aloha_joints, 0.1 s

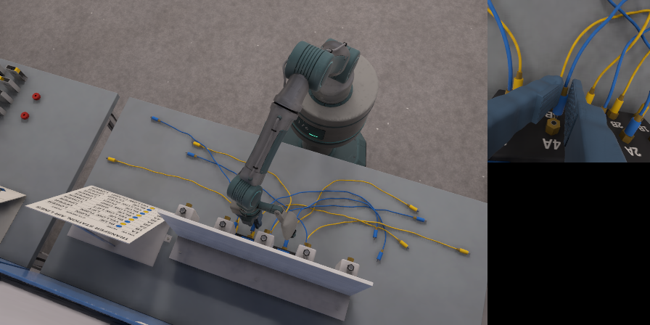R joints -6 35 84 10 59 -17, 646 100 85, 2 15 -99, -31 94 14, 9. Torso joints 50. Base. Camera 898 319 1437, -27 -26 -93, -60 80 -5
[-0.102, 0.617, 1.474, 0.174, 1.021, -0.296, 0.10, 0.050, 0.000, 0.000, 0.000]

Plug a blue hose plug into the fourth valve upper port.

[-0.104, 0.634, 1.442, 0.172, 1.037, -0.292, 0.00, 0.050, 0.000, 0.000, 0.000]
